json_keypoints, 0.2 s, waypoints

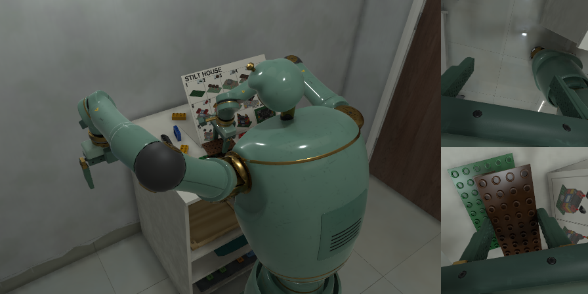R 490 -2 67, 21 -1 -98, 98 -6 21, 63. L 327 467 255, 0 0 -100, 0 -100 0, 110. Base. Camera -440 650 926, 65 -46 -61, -56 -83 2
{"right": {"points": [465.4, -0.5, 184.1, 449.7, 0.7, 58.1, 530.7, -4.3, 75.3]}, "left": {"points": [327.5, 466.6, 375.2, 327.4, 401.6, 255.2, 327.4, 531.6, 255.2]}, "base": [0.0, 0.0, 0.000]}

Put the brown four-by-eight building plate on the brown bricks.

{"right": {"points": [465.3, 0.5, 181.5, 454.4, 1.3, 56.5, 525.8, -3.1, 71.6]}, "left": {"points": [327.2, 467.1, 375.1, 327.2, 402.1, 255.1, 327.1, 532.1, 255.1]}, "base": [0.0, 0.1, 0.000]}
